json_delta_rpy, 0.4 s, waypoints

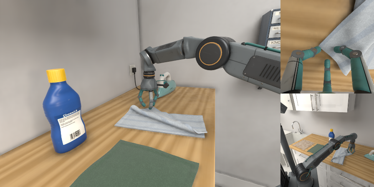R 697 270 25, 2 3 -100, -33 94 2, 41, tips 0 -28 146, 25 14 146, -24 14 146. Camera 29 522 304, 92 -28 -28, -31 -95 -6

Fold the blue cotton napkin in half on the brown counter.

{"arm": {"position": {"x": -0.5, "y": -0.4, "z": -11.7}, "grip": 0.28, "thumb": {"thumb_x": 0.0, "thumb_y": 0.0, "thumb_z": 0.1}, "index": {"index_x": 0.6, "index_y": 0.3, "index_z": 0.1}, "middle": {"middle_x": -0.1, "middle_y": 0.2, "middle_z": 0.1}}}
